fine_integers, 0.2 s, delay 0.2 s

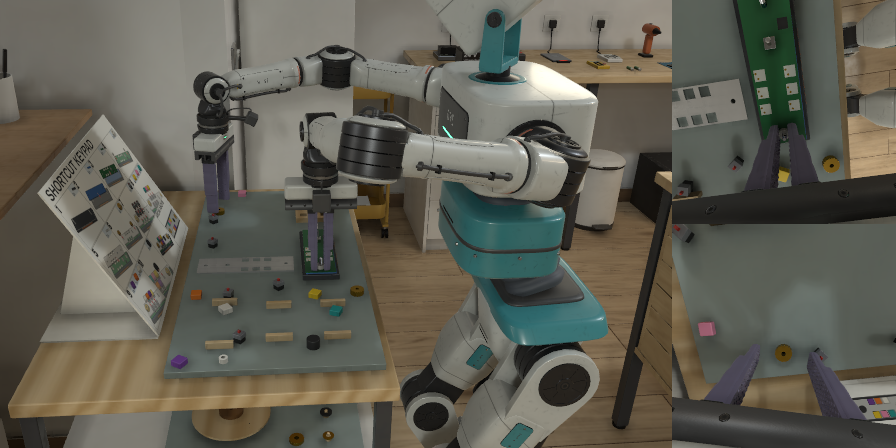R 600 -265 44, 0 -1 -100, 26 97 0, 66. L 388 43 42, 0 0 -100, -100 1 0, 12. Base. Camera 460 1183 653, -8 -90 -42, -100 8 1
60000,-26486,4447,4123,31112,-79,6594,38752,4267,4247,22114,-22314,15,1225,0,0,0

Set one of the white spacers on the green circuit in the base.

60000,-26487,4446,4123,31112,-79,6594,38748,4258,4741,22120,-22315,10,2325,0,1,0
